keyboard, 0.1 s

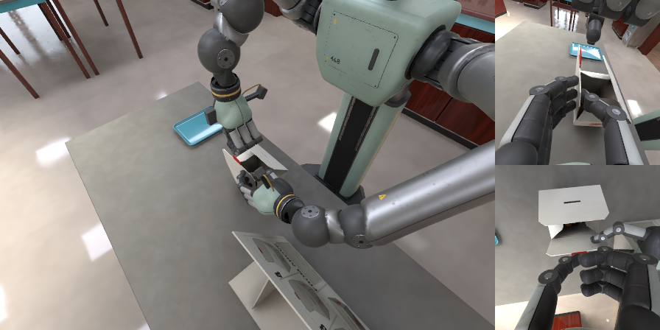R -45 459 419, 7 99 -8, 61 -10 -78, 0, tips 0 0 145, 23 11 108, 0 11 108, -23 11 108. L -15 534 371, -50 42 75, 79 -14 60, 0, tips 0 8 145, 23 -6 147, 0 -7 147, -23 -7 147. Base. Camera 1531, -3 79 62, 100 4 0

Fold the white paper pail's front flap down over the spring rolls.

R> a6 f3 s4
